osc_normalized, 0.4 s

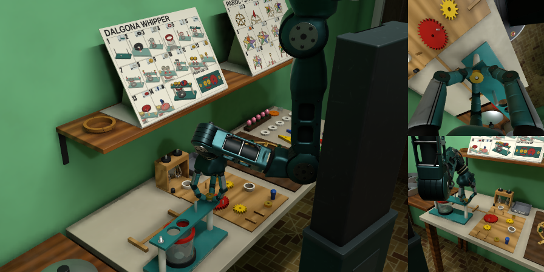R 297 83 943, 0 0 -100, -60 80 0, 22, tips 0 -17 152, 17 10 152, -19 11 152. Base. Camera -525 797 1698, 68 -57 -45, -64 -77 0

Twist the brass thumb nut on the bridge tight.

[-0.008, 0.003, -0.001, -0.015, 0.004, -0.229, 0.90, 0.000, 0.000, 0.000, 0.000, 0.000, 0.000, 0.000, 0.000, 0.000, 0.000, 0.000, 0.000]
